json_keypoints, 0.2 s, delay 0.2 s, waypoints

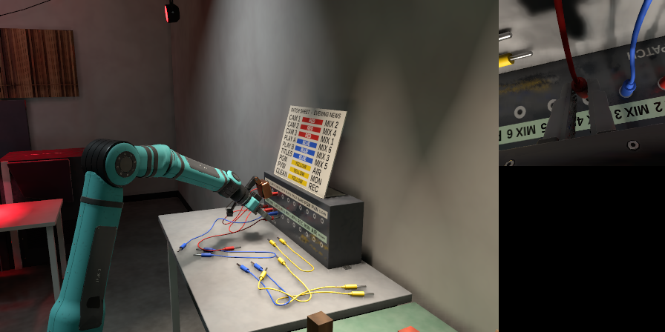R 692 560 77, 72 14 -68, -19 98 0, 14. Camera 390 -941 604, 15 97 -20, 99 -15 -1
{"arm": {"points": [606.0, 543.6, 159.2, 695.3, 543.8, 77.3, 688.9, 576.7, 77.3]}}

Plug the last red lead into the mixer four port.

{"arm": {"points": [620.0, 545.8, 159.5, 708.0, 552.6, 77.5, 704.2, 572.4, 77.5]}}
